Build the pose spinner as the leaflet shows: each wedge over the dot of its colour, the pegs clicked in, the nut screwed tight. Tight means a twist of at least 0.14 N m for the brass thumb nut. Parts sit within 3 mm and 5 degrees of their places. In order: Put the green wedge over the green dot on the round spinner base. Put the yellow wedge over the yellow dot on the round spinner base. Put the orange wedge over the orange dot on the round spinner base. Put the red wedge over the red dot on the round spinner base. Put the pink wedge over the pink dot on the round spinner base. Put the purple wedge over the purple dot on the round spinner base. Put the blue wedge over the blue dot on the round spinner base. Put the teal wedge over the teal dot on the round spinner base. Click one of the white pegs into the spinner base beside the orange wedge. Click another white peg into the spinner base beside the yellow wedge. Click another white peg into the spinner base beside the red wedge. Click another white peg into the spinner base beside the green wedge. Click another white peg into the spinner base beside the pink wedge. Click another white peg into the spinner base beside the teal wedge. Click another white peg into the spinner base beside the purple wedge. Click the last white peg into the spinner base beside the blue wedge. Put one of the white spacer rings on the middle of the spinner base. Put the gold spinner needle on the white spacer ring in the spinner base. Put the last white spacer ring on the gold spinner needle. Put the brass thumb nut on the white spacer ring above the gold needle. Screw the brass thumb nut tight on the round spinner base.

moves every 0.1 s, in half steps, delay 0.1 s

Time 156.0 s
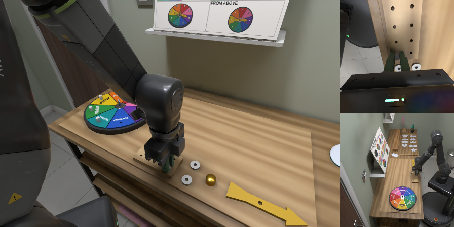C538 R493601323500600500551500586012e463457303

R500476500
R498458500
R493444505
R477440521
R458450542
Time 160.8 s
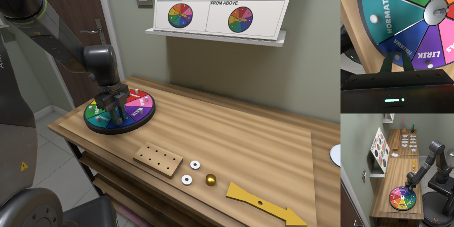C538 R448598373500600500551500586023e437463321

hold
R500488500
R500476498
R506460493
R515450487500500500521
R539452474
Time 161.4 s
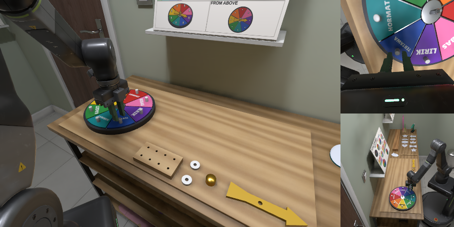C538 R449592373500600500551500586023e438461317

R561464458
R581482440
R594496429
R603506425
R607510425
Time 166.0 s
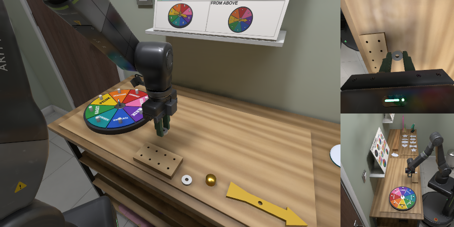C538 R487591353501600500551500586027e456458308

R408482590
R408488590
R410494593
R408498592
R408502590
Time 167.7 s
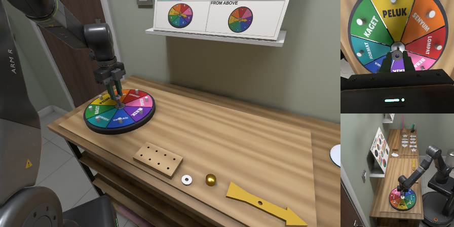C538 R440589401500600500551500586027e434470331

R502510500
R502514498
R502514498
R500512498
R500508498
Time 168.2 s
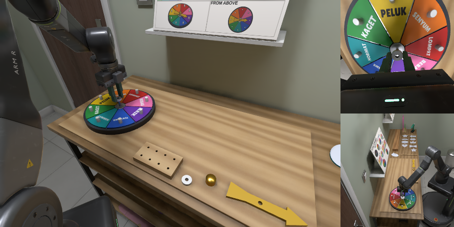C538 R441592402500600500551500586027e434471333

R500506498
R500502498
hold
R498500498
R498502500
R498506500500500502500
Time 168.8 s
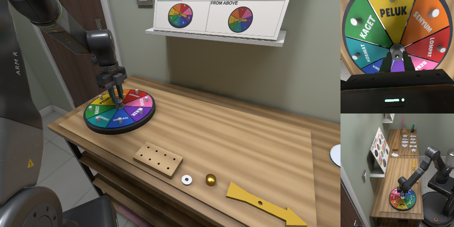C538 R441594401500600500551499586027e434472333

R498506500
R498504498
hold
hold
hold
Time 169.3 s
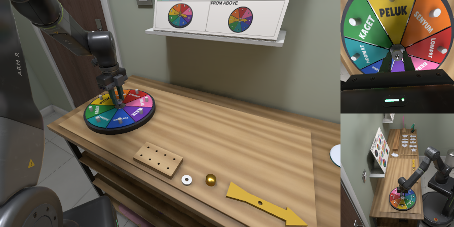C538 R441595401500600500551500586027e434472334

R500506500
R500512500
R500518498
R500520498
R500514498
R500506498500500500514
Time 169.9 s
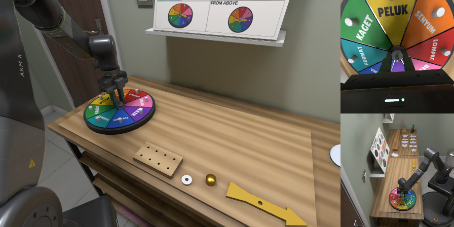C538 R441598402500600500551500586027e434474336

R500502498500500500513
hold
hold
hold
hold
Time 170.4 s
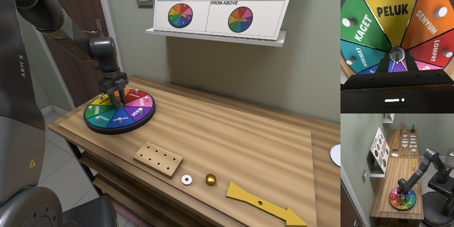C538 R441599402500600500551500586040e433475337

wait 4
R502498498
hold
R500498498
hold
hold
R500488498
R500474498
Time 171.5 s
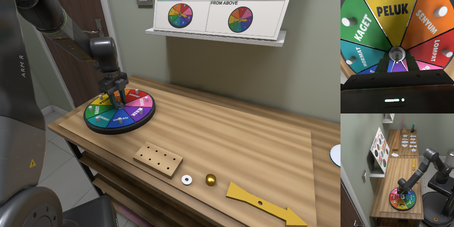C538 R441599401500600500551500586040e434475337

R500454498
R501440494
R512436484
R529444470500500500506
R555462447
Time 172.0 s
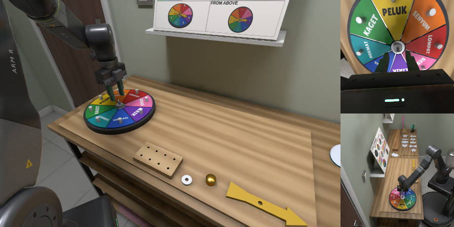C538 R442587400500600500551500586040e435469330

R576478427
R589492413
R597502407
R601508406
R602510408
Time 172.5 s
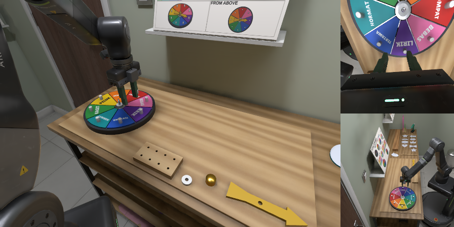C538 R461582381499600500551500586046e444460316

R601510408
R599508407
R597508407
R597508407
R599512407
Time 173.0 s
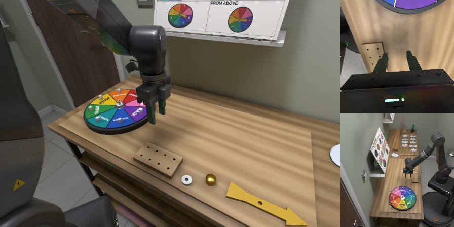C538 R488585357499600500551500586046e455457306

R601516408
R599518407
R597518407
R594520408
R594524408
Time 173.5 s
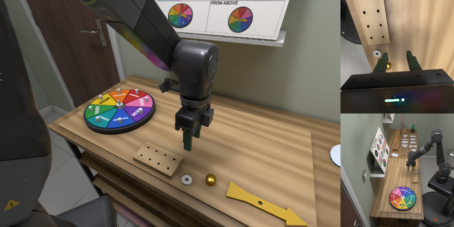C538 R513589333499600500551500586046e468457300

R599526407
R601526406
R596528411
R586530419
R565524439
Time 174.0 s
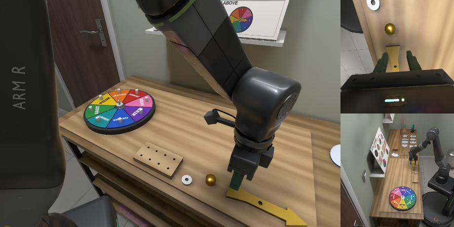C538 R539596309499600501551500586046e487462295

R542514458
R519504480
R505502495500500498500
R500500500
hold
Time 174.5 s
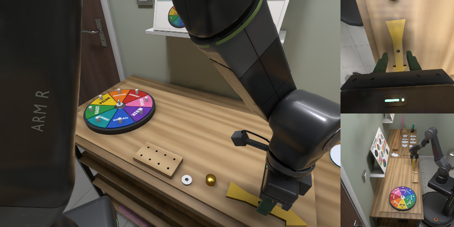C538 R549600299500600500551500586046e495465292

hold
hold
R498498502
hold
R498498502
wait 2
R498500500
R498504500
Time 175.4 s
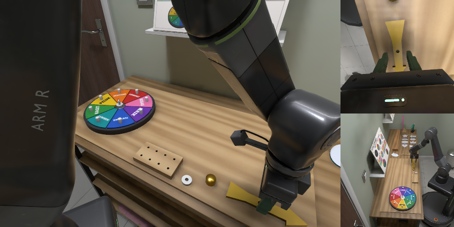C538 R549600299500600500551500586046e495465292

R496514501
R495522503500498500500
R497526503
R498520502
R498512500
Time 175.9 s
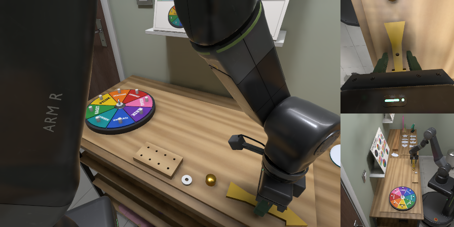C538 R548604300500600500550500586046e498468294

hold
R498500500
R498498500500500498460
R498498500500500500460
R498498500500500500460
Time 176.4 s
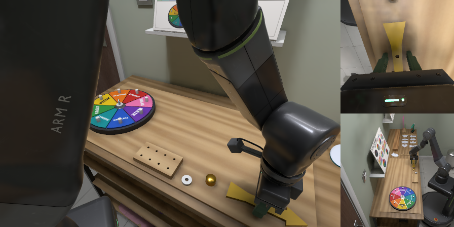C538 R548606300500600500550499586046e499468294

hold
R498500500500500500460
R498498500500500500477
hold
hold
hold
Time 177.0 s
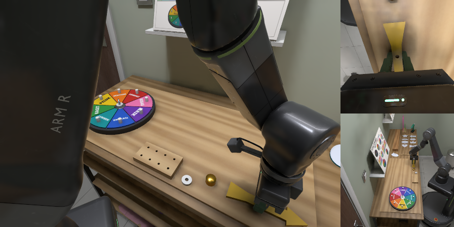C538 R548605300500600500550500586023e499468294

hold
R498488500
R495476503
R484462515
R469456530
R444456551
R423464571
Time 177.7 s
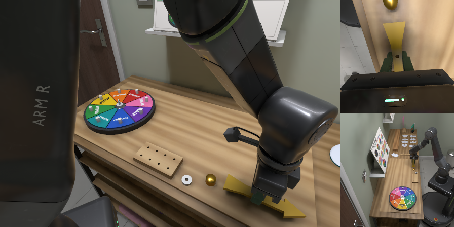C538 R545599303500600500550500586023e492464294

R408472584
R405478587
R402482591
R401484593
R402484591
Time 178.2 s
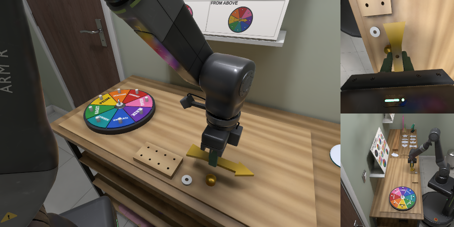C538 R522591325501600500550500586023e474458299

R404482589
R404484589
R406486592
R404490591
R404492591
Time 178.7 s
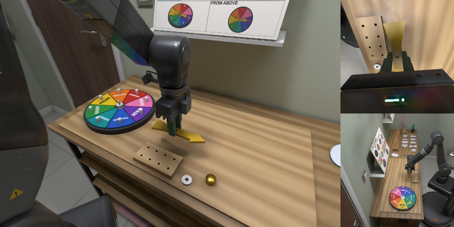C538 R497587349501600500550500586023e459457304

R404494591
R403496593
R401498593
R402498591
R404502591
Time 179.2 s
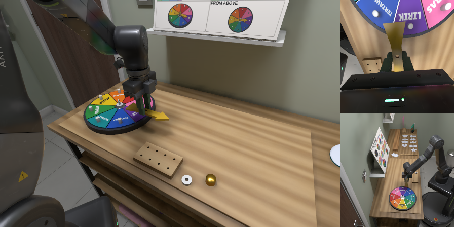C538 R471586373501600500550500586023e448460314

R404506589
R407506586
R413504579
R436504559
R459506538
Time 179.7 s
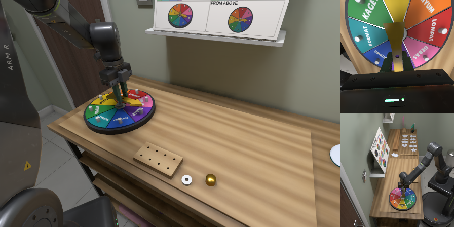C538 R446587396501600500550500586023e437467327

R481502520
hold
hold
hold
hold
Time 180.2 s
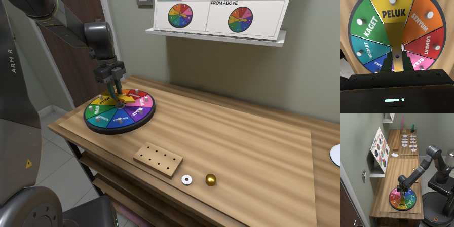C538 R441588402500600500550500586023e434470331

hold
R503500497
hold
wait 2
R500504500
R498508500
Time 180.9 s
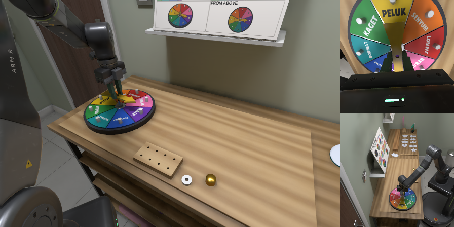C538 R441588401500600500550500586023e434470331

R498512500
R500514498502500498500
R500514498
R500512498
R500508498
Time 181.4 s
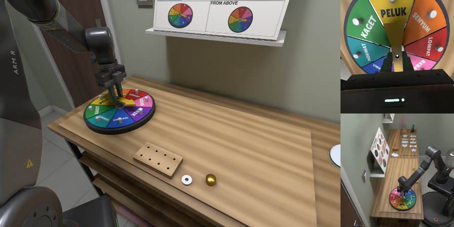C538 R441592402501600501550499586023e434471332

R500506498
hold
R500502500
hold
R500502498
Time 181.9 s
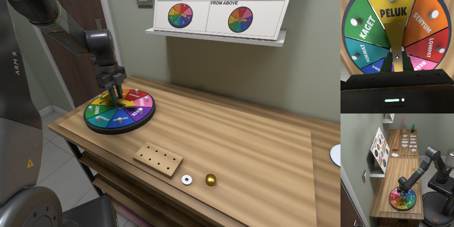C538 R440594402501600501550499586023e434472333

R500504498
R500506498
R500504498
hold
hold
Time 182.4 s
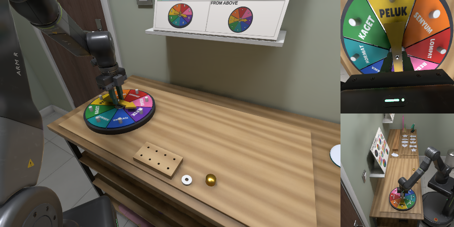C538 R440595402501600501550499586023e433472334

R500506498
R500512500
R500512500
R500508498500500500517
hold
hold
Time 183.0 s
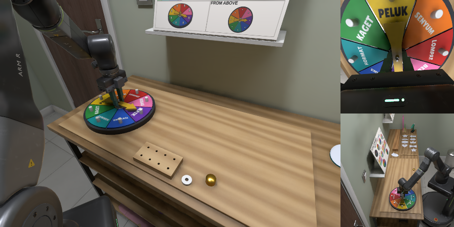C538 R440597402501600501550499586023e433473335

hold
hold
hold
R500488498
R500474498
R500456498
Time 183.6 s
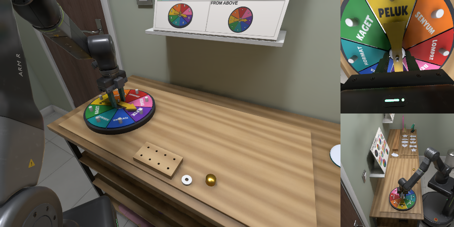C538 R440597402501600501550499586040e433473335

R506444493500500500504
R522446474
R542458450
R560478423
R573492404
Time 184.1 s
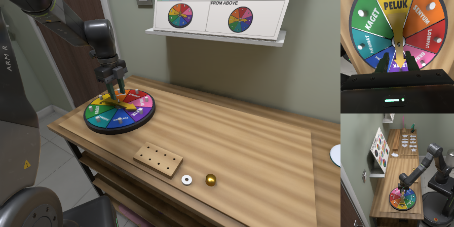C538 R445585396501600501550499586043e436466325

R579502395
R579506395
R579510395
R579510395
R581514395
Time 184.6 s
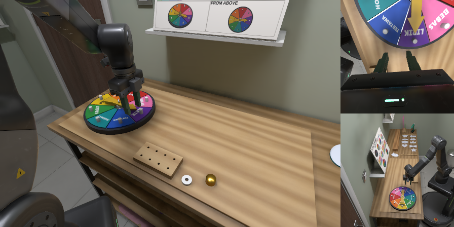C538 R465585370500600501550499586044e445458310

R581518395498500500500
R579522395
R576524396
R576530396
R578532399
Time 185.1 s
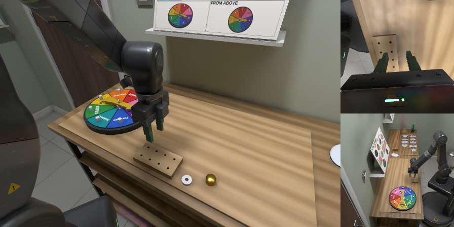C538 R486590342500600501550499586044e455455301

R577534404
R571534413
R554528432
R535518454
R515508477
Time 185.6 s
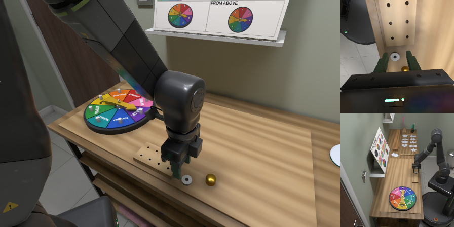C538 R504599319500600501550499586044e468457299

R506502493
hold
hold
hold
hold
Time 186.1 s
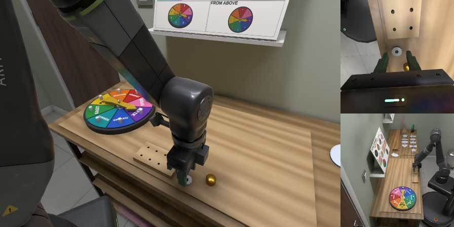C538 R506600316501600500550499586044e470457299

hold
R498500500
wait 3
R500508500
R498518500
R498526498
R498524498
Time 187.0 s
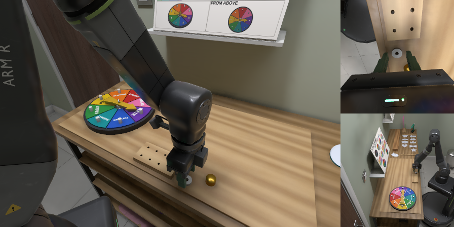C538 R506603316501600500550499586044e472458301

R500516498
R500506500
R500502500
hold
hold
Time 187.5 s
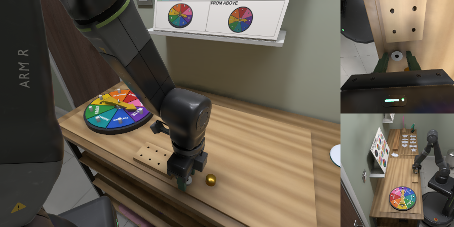C538 R506606316501600500550499586044e475460305

R500498498500500500460
R500498498500500500460
R498500500500500500460
R498500500
R500500500500500500460
R500498498500500500473
hold
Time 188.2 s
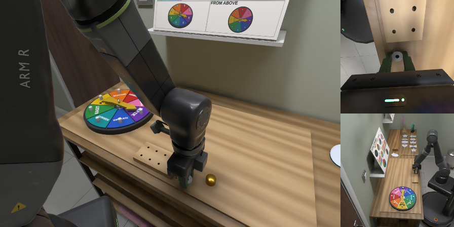C538 R506606316500600500550500586027e475461305

hold
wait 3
R498490500
R495476503
R486462515
R474454535
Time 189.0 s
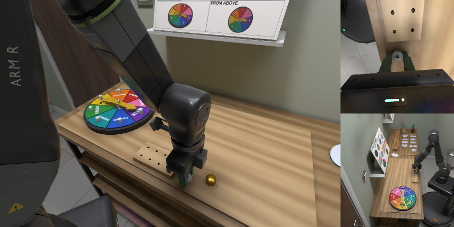C538 R505602317501600500550500586027e473459303

R453454563
R434458586
R423466598
R420472601
R420478603
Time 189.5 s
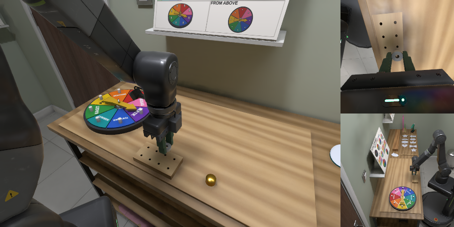C538 R490592337501600500550500587027e458455300

R419482605
R419486607
R419486607
R419492605
R417496606
